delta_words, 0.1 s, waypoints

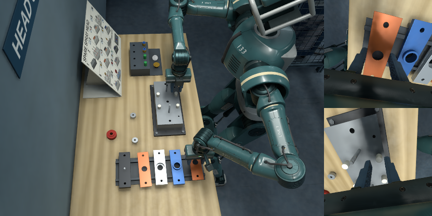R 118 1066 830, 0 100 -2, 100 0 9, 28. L 196 1122 491, 0 100 0, -100 0 -9, 47. Base. Camera 1179, 4 83 56, 100 -5 0

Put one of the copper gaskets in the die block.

R left 5 up 37 away 15 tipaway 0 L left 9 up 36 away 28 ccw 1 close 10 B500500500
